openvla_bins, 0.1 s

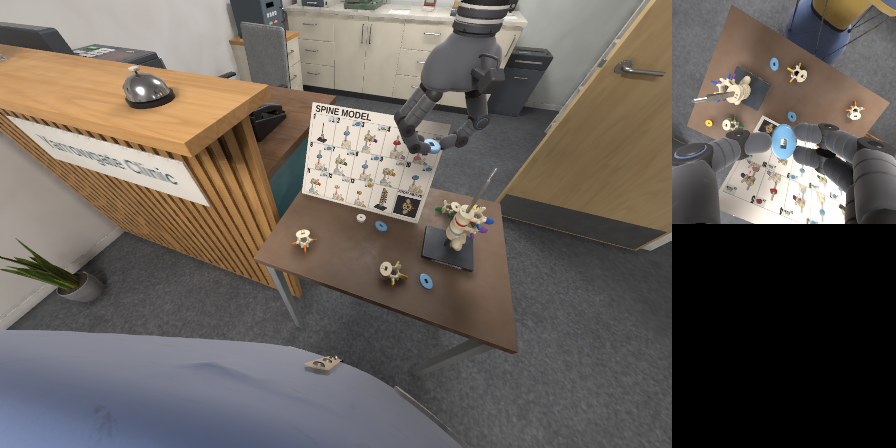R 188 -150 442, 0 63 78, -100 6 -5, 24, tips 0 -26 158, 15 20 160, -15 22 160. Base. Camera 575, 0 -63 -78

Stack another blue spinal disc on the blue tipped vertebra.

141 130 127 128 136 137 16 128 128 128 128 128 128 128 128 128 128 128 128
